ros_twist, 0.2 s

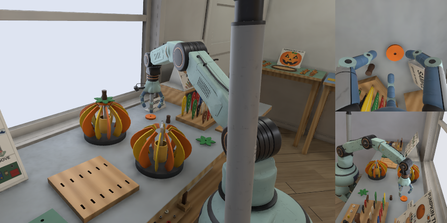R 575 -304 70, -1 -2 -100, 62 -79 1, 74, tips 0 -45 147, 39 22 147, -39 22 147. Base. Camera -176 614 564, 53 -75 -40, -80 -60 8

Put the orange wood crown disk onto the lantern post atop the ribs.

twist: {linear: {x: 0.044, y: -0.040, z: -0.079}, angular: {x: 0.12, y: 0.01, z: -0.75}}
gripper: {position: 0.074}
thumb: {thumb_x: 0.000, thumb_y: 0.000, thumb_z: 0.000}
index: {index_x: 0.000, index_y: 0.000, index_z: 0.000}
middle: {middle_x: 0.000, middle_y: 0.000, middle_z: 0.000}
cmd_vel: {linear: {x: 0.000, y: 0.000}, angular: {z: 0.00}}
